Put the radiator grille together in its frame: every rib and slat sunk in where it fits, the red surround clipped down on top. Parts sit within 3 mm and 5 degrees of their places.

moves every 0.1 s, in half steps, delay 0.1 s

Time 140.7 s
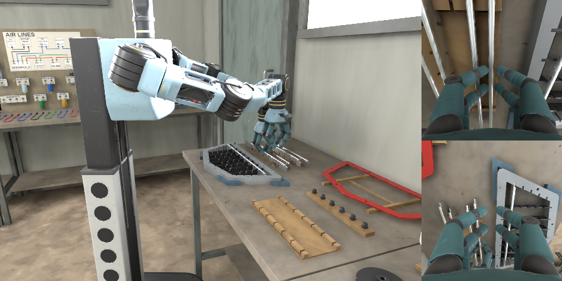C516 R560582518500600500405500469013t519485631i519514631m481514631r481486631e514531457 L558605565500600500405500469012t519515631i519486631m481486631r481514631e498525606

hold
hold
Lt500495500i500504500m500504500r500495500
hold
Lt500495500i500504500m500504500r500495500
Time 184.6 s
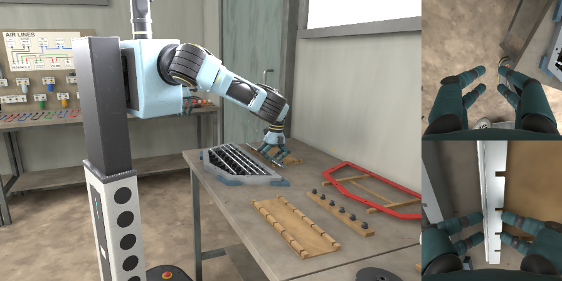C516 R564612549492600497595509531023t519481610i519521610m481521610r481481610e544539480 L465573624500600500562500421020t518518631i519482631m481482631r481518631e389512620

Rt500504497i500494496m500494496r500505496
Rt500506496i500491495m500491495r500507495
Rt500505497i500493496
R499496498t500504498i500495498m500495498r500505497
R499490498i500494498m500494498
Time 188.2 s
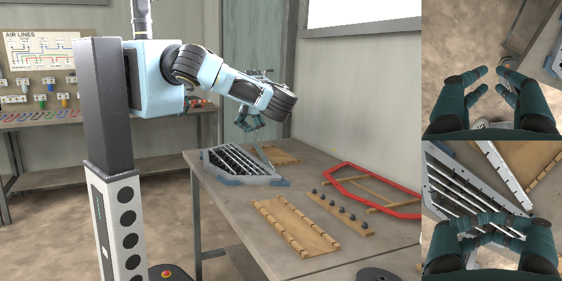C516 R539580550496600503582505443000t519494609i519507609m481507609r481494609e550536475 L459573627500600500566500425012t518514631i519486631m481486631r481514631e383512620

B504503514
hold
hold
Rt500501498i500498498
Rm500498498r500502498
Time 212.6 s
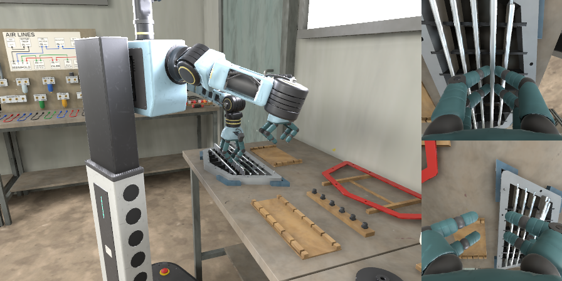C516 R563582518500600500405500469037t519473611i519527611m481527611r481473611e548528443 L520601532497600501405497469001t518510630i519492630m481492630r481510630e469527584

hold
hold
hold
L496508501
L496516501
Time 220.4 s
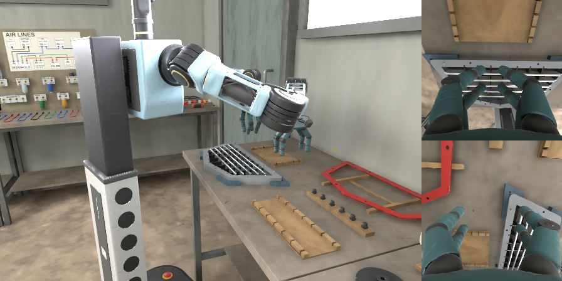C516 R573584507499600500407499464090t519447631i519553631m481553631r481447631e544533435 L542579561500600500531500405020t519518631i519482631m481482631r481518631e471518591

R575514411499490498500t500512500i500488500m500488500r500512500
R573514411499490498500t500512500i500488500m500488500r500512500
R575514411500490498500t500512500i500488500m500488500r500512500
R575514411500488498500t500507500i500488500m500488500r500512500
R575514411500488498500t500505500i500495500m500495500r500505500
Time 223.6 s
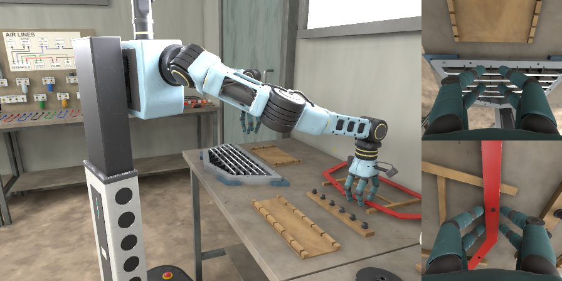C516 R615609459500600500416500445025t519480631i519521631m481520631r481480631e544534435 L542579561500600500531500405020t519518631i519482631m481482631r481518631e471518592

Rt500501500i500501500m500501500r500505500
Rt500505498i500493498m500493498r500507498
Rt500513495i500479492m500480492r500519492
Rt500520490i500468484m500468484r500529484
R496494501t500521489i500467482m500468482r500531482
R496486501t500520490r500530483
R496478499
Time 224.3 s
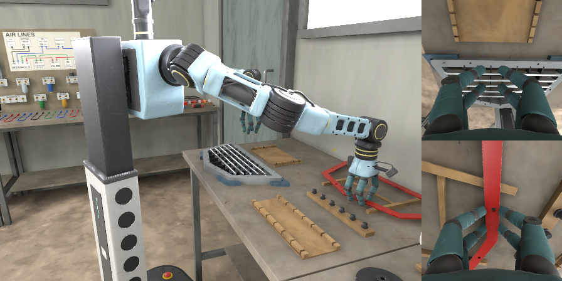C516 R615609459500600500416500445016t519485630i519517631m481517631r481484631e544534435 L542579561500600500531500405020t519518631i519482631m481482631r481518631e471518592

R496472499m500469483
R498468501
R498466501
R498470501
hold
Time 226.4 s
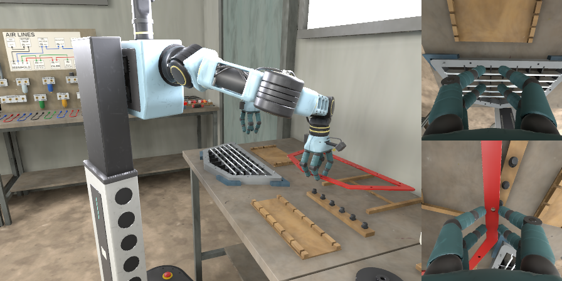C516 R586595476502600500416501445016t519484630i519517631m481517630r481484631e538521418 L542579561500600500531500405020t519518631i519482631m481482631r481518631e471518592

R414498549
R414498549
R414498551502500499500
R414498551
R414498549
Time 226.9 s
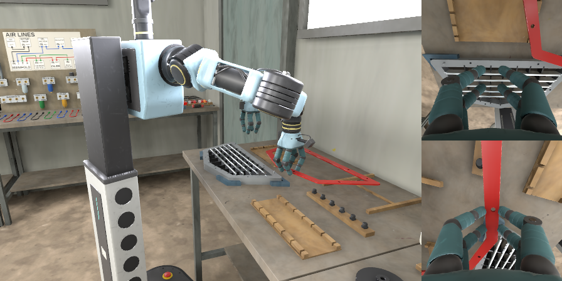C516 R565596489502600501416502446016t519484630i519517631m481517630r481484631e537523418 L542579561500600500531500405020t519518631i519482631m481482631r481518631e471518592

R414498549
R414498549
R416498550
R416498550
R416498550502500499500
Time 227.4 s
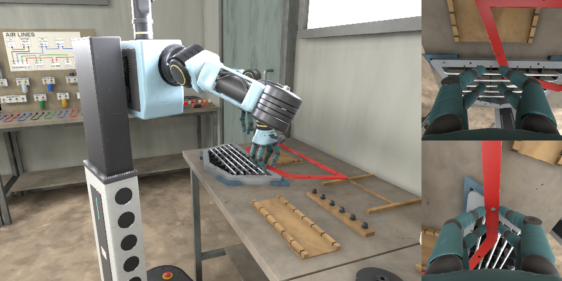C516 R545596500502600501416503446016t519484630i519517630m481517630r481484631e538531423 L542579561500600500531500405020t519518631i519482631m481482631r481518631e471518591

R414498549
R414498549
R414498549
R416498550
R416498550
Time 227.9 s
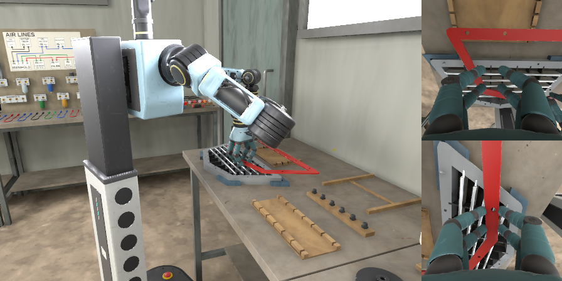C516 R526596511503600502416503446016t519484630i519517630m481517630r481484631e537545435 L542579561500600500531500405020t519518631i519482631m481482631r481518631e471518591

R414496549504500499500t500519491r500531482
R414498549e496532577
R419500546e507514582
R428506542e514502579
R450518529e514494555
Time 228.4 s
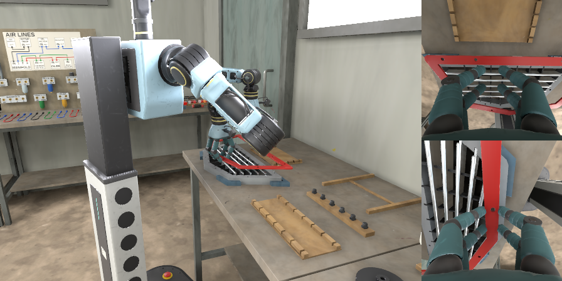C516 R509596521503600503416504446016t519484630i519517630m481517630r481484631e536554452 L542579561500600500531500405020t519518631i519482631m481482631r481518631e471518591

R472526514e506494526
R489522503
hold
hold
hold
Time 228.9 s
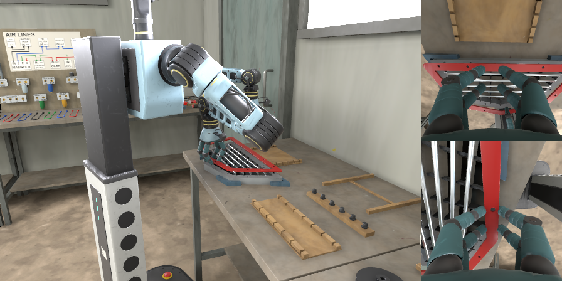C516 R501600526503600503416504446016t519484630i519517630m481517630r481484631e537554459 L542579561500600500531500405020t519518631i519482631m481482631r481518631e471518591

hold
R498502500500500498500
R498508500501500496500
R498512501
R498512501
R498508500
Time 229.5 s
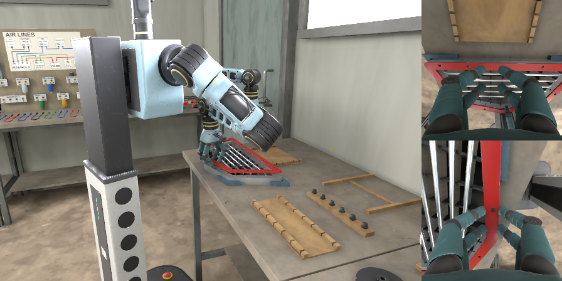C516 R501602526504600504416505446016t519484630i519517630m481517630r481484631e537554459 L542579561500600500531500405020t519518631i519482631m481482631r481518631e471518591

hold
hold
hold
R498502501501500496500
R500506502
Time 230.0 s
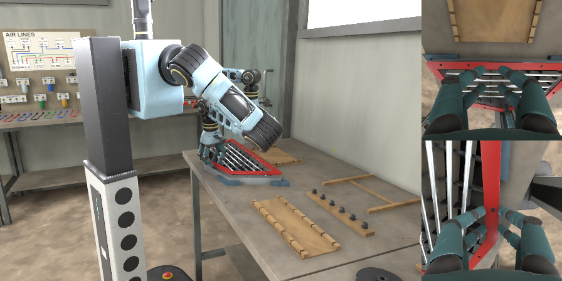C516 R501603526504600504416505446016t519484630i519517630m481517630r481484631e537555458 L542579561500600500531500405020t519518631i519482631m481482631r481518631e471518591

R498508500
R498508500
hold
R498502500
hold
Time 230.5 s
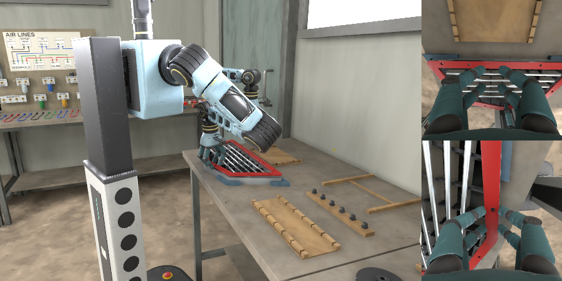C516 R501605526505600504416506446016t519484630i519517630m481517630r481484631e536555458 L542579561500600500531500405020t519518631i519482631m481482631r481518631e471518591

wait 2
R498494500
R498490500
R498488501
R498488501
R498490500
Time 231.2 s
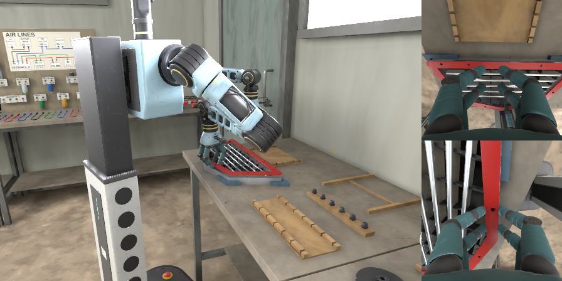C516 R501603526505600504416506446016t519484630i519517630m481517630r481484631e536555458 L542579561500600500531500405020t519518631i519482631m481482631r481518631e471518591

R498494500
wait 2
R498502500t500519492
R498506500502502500500
R498510500
R498510500
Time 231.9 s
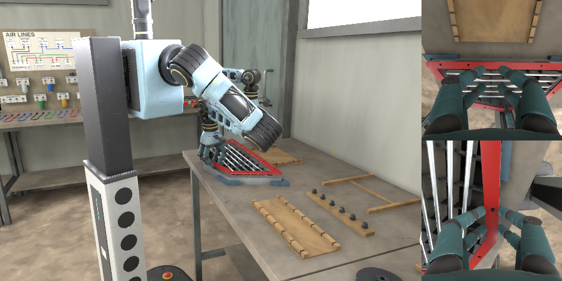C516 R501603526505600504416506446016t519484630i519516630m481517630r481484631e536555458 L542579561500600500531500405020t519518631i519482631m481482631r481518631e471518591

hold
hold
hold
R498494500
R498490500
R498488500
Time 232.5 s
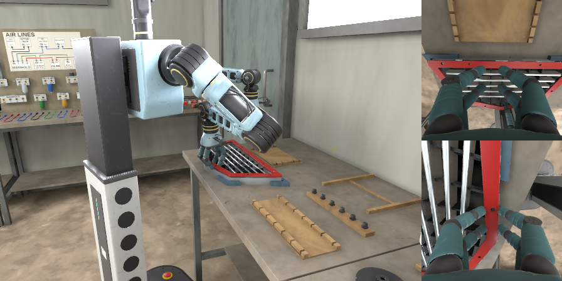C516 R501605526504600504416506446016t519484630i519516630m481517630r481484631e536555458 L542579561500600500531500405020t519518631i519482631m481482631r481518631e471518591

R496488499
R496490501
hold
hold
hold
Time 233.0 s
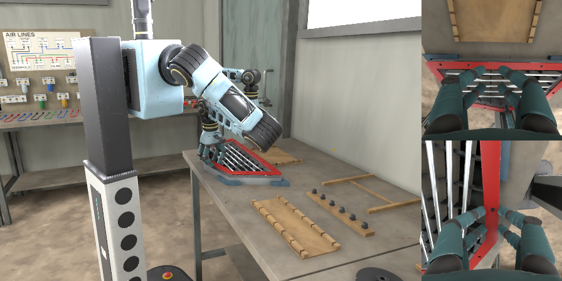C516 R501603526504600504416506446016t519484630i519516630m481517630r481484631e536555458 L542579561500600500531500405020t519518631i519482631m481482631r481518631e471518591

R499504498500500498500
R499508498
R498510500
R498508500500500498500
hold
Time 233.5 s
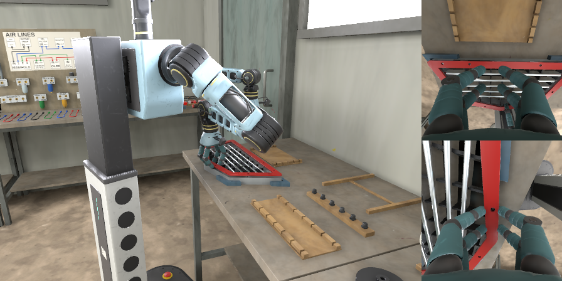C516 R501604526505600504416506446016t519484630i519516630m481517630r481484631e536555458 L542579561500600500531500405020t519518631i519482631m481482631r481518631e471518591

hold
hold
R498502501
R498506501
hold
R498502500
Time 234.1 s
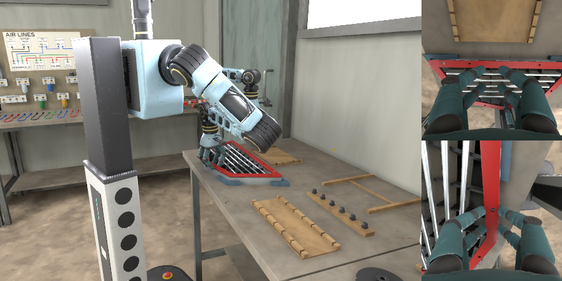C516 R501605526505600504416506446016t519484630i519516630m481517630r481484631e536555458 L542579561500600500531500405020t519518631i519482631m481482631r481518631e471518591

Ri500470483r500532481
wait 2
Rt500510496i500484493m500484493r500517492
Rt500501500i500500501m500499500r500499500
Rt500498500i500502500m500502500r500498500
Rt500496500i500504500m500504500r500496500
Rt500494500i500506500m500506500r500493500
R498500500t500494500i500507500m500507500
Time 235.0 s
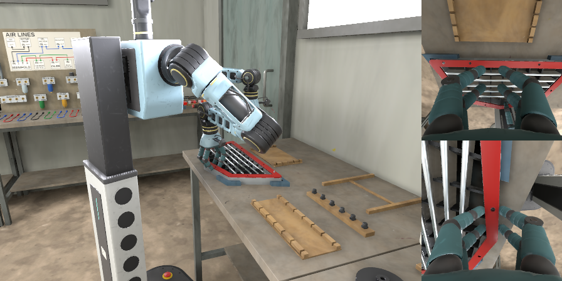C516 R501606526505600504416506446022t519481631i519519631m481520631r481481631e536555458 L542579561500600500531500405020t519518631i519482631m481482631r481518631e471518591

Ri500504500m500504500
hold
R498486500 L488498507
R498462500 L473496518500496500500
R514444501500494500500 L452496536500494500500
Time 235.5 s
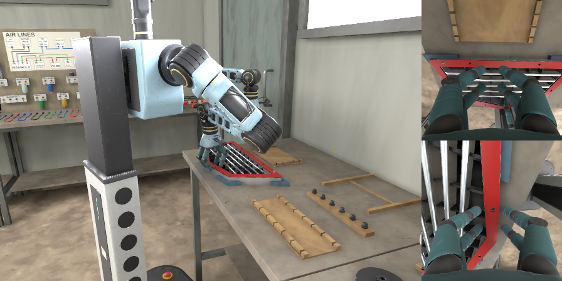C516 R501605526505600504416507446034t519475631i519525631m481525631r481475631e536555458 L542579562500600500531500405020t519518631i519482631m481482631r481518631e471518592

R543440502501486502500 L434494554500492500500
R575454497503474505500 L419492565500490500500
R599474489503464505500 L414492568500488502500
R611490473505458505500 L411492569500488502500
R614496455504454507500 L411492569500488502500
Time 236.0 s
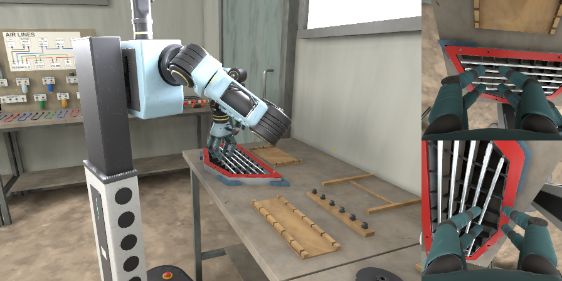C516 R513595526502600506424505435034t519475631i519525631m481525631r481475631e542547452 L527578573501600501537500407020t519518631i519482631m481482631r481518631e458518607

R608498437504452507500 L409492569500488502500
R602498426504450507500 L409492569499490504500
R595498420502450507500 L409492571499490504500
R592498415502450509500 L409492571499488504500
R591500413500452508500 L411492571500488502500
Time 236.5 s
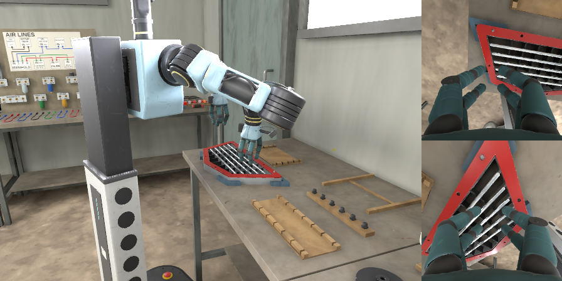C516 R538594512492599509453504412034t519475631i519525631m481525631r481475631e543531431 L507576589501600500545500411020t519518631i519482631m481482631r481518631e437516620

R589500410500452508500 L411492571500488502500
R588500410500452508500 L411492571500488502500
R586498410500450508500 L411492571500488502500
R586498410498450508500 L411492571500488502500
R586498410496450507500 L411492571500490502500
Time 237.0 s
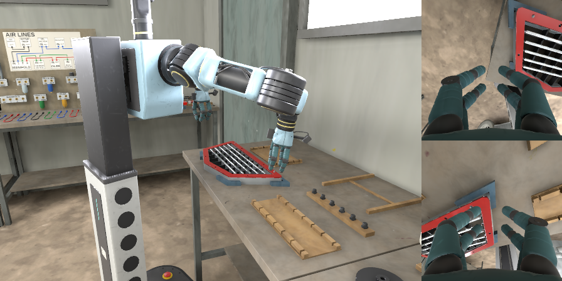C516 R558594492482598504490502401034t519475631i519525631m481525631r481475631e540521421 L487575605501600500554499416020t519518631i519482631m481482631r481518631e413514624

R581500412496454507500 L414492566500490502500
R575504419496456507500 L423494562500490502500
R561512434497464505500 L436494551501492502500
R542522455495474503500 L452496538501494502500
R523524475496486501500 L468498523
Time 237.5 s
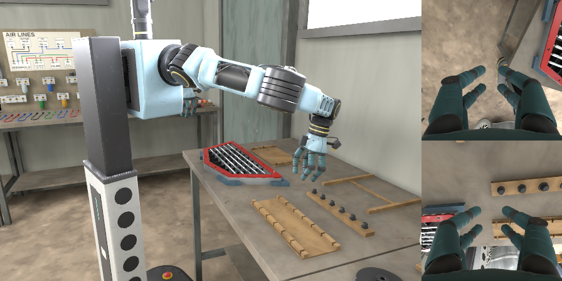C516 R577595473475597495525502403034t519475631i519525631m481525631r481475631e540520421 L469573620500600500560499420020t519518631i519482631m481482631r481518631e393511621

R509516490 L483498512500498500500
hold
R498500500500498498500
hold
L499500498
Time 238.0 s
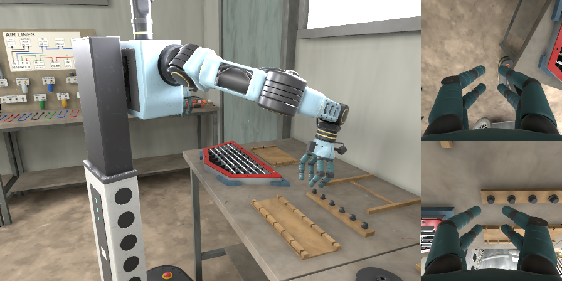C516 R580598470475597492531500405034t519475631i519525631m481525631r481475631e541522423 L465573623500600500561500421020t519518631i519482631m481482631r481518631e389511619

R498500500
hold
hold
R498500500 L499500498
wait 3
R498506500t500504500i500496500m500496500r500505500
R498516501
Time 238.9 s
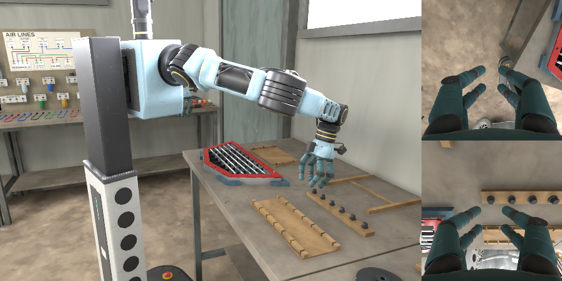C516 R580598470475597492531500405034t519475631i519525631m481525631r481475631e541522423 L465573623500600500561500421020t519518631i519482631m481482631r481518631e389511619

R496522501t500504500r500505500
R498524501t500500501i500500501m500500501r500501500
R498526500t500505499i500493499m500493499r500508498
R498526500t500502500i500498500m500497500r500501500
R496518499t500506499i500492498m500492498r500508498
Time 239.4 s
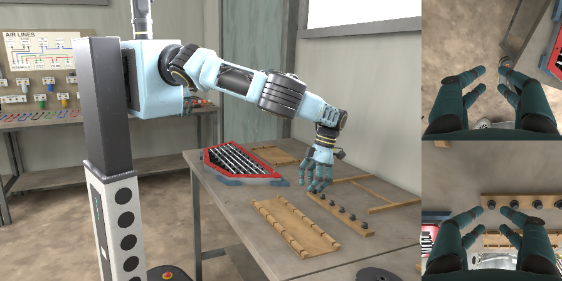C516 R580603470475597492531500405025t519480631i519521631m481521631r481481631e541524424 L465573623500600500561500421020t519518631i519482631m481482631r481518631e389511619

R498508500t500499501i500501501m500501501r500498501
hold
Ri500503501m500503501
Rt500499500
hold
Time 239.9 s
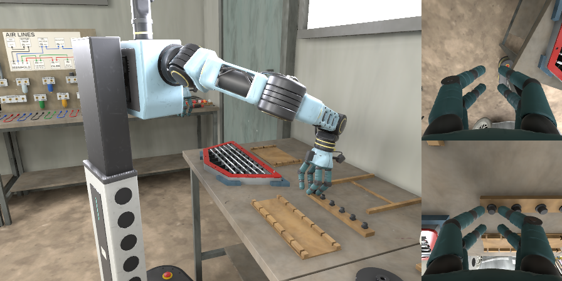C516 R580606470475597492531500405022t519481631i519519631m481519631r481482631e541525425 L465573623500600500561500421020t519518631i519482631m481482631r481518631e389511619

hold
hold
R498498500
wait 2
Rt500505500i500495500m500495500r500505500
hold
Rt500505500i500495500m500495500r500505500
Rt500505500i500495500m500495500r500505500
Rt500505500i500495500m500495500r500505500
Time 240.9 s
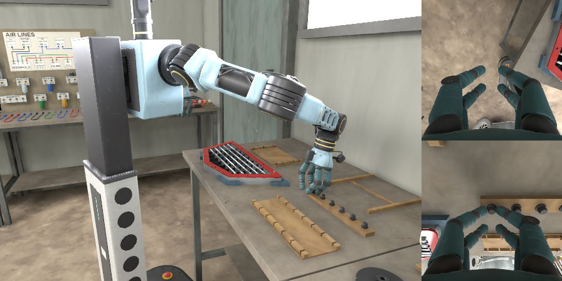C516 R580606470475597492531500405012t519486631i519514631m481514631r481486631e541525425 L465573623500600500561500421020t519518631i519482631m481482631r481518631e389511619

Rt500501500i500499500m500495500r500505500
Rm500495500r500505500
Rm500495500r500505500
Rm500495500r500505500
Rt500506498i500491497m500494497r500506497
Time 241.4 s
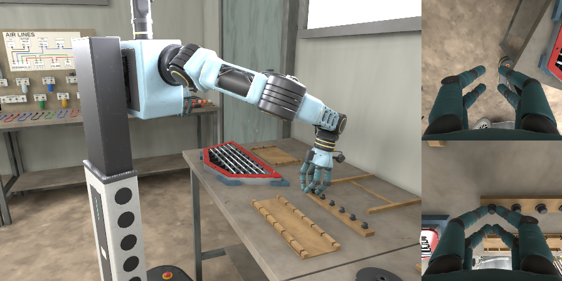C516 R580605470475597492531500405011t519487632i519514632m481507631r481493631e541525425 L465573623500600500561500421020t519518631i519482631m481482631r481518631e389511619

Rt500511495i500484493m500488493r500513493
Rt500514493i500479490m500483489r500518489
R498488500t500513494r500517490
R499468498
R495446503i500479490m500484491
